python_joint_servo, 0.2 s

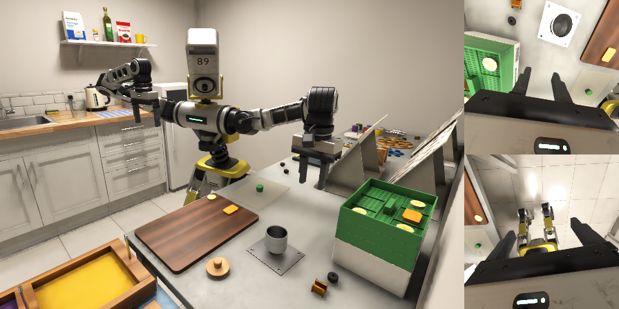R joints 122 37 -78 118 -51 104 -92, 281 -111 262, 0 0 -100, 0 -100 0, 110. L joints 18 109 -10 84 -73 100 -21, 315 571 197, 0 1 -100, -20 -98 -1, 42. Torso joints 351. Base. Camera 915 715 486, -78 -51 -35, -55 84 0
right.servo_j([2.134, 0.652, -1.360, 2.062, -0.895, 1.808, -1.599])
right.gripper.move(0.110)
left.servo_j([0.312, 1.902, -0.179, 1.461, -1.275, 1.746, -0.368])
left.gripper.move(0.042)
torso.move(0.351)
base.move(0.000, 0.000, 0.000)

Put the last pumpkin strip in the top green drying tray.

left.servo_j([0.397, 1.897, -0.256, 1.655, -1.254, 1.703, -0.203])
